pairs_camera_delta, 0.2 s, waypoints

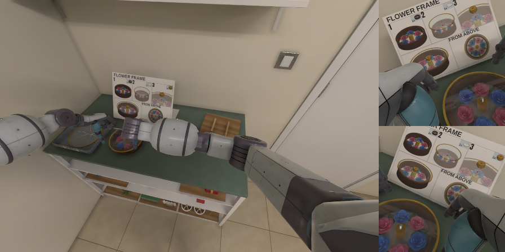R -271 57 835, -23 61 76, 19 -73 65, 81, tips 22 -13 152, 22 123 155, 8 54 93. L -460 33 863, 23 68 69, -20 73 -65, 81, tips 24 11 152, 22 -126 154, 8 -54 93. Base. Head -9 48. Camera 732, 0 -67 -74

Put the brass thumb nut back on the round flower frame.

R: position x=+1 y=-7 z=-8 rotation rx=-0.1 ry=+0.1 rz=-0.1 grip=+4 thumb thumb_x=+0 thumb_y=-1 thumb_z=+0 index index_x=-1 index_y=+7 index_z=-2 middle middle_x=+0 middle_y=+0 middle_z=+0 | L: position x=-1 y=-8 z=-7 rotation rx=-0.1 ry=+0.1 rz=+0.0 grip=+4 thumb thumb_x=-3 thumb_y=+2 thumb_z=+0 index index_x=+0 index_y=-3 index_z=-1 middle middle_x=+0 middle_y=+0 middle_z=+0 | base forward=+0 left=+0 turn_left=+0.0
